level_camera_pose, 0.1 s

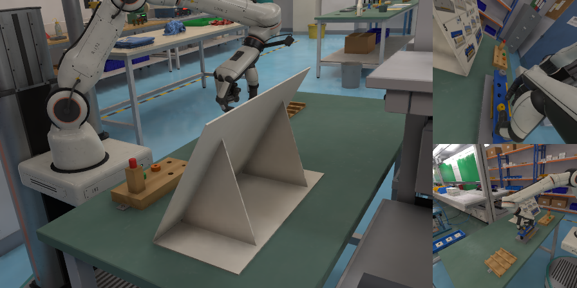R 44 379 1184, 0 100 -1, -83 -1 -56, 17, tips 24 40 155, 24 94 156, 9 62 105, -14 57 94, -30 56 84. Base. Camera 465, -3 37 93, 100 7 0
R511595546500600499417499444017t500500500i500500500m500500500r500500500l500500500 B500500500

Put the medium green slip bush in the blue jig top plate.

R507590542500600499417499444017t499499500
